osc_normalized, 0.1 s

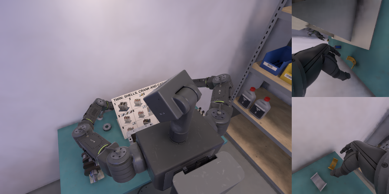R 630 -420 61, 37 20 -91, 47 -88 0, 42, tips 13 2 105, 13 76 106, 5 37 62, -8 34 56, -18 33 50. L 642 121 60, 54 -21 -82, 36 93 0, 42, tips 13 -2 105, 13 -76 105, 5 -36 62, -8 -34 56, -18 -33 50. Base. Camera -173 199 976, 65 -25 -72, -40 -91 -4

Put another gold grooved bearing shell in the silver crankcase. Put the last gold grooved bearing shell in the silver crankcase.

[0.016, 0.010, -0.052, 0.000, 0.001, -0.019, -0.04, 0.000, 0.000, 0.000, 0.000, 0.000, 0.000, 0.000, 0.000, 0.000, 0.000, 0.000, 0.000, 0.000, 0.000, 0.000, 0.012, -0.028, -0.045, -0.003, 0.003, 0.012, -0.05, 0.000, 0.000, 0.000, 0.000, 0.000, 0.000, 0.000, 0.000, 0.000, 0.000, 0.000, 0.000, 0.000, 0.000, 0.000, 0.000, 0.000, 0.000]
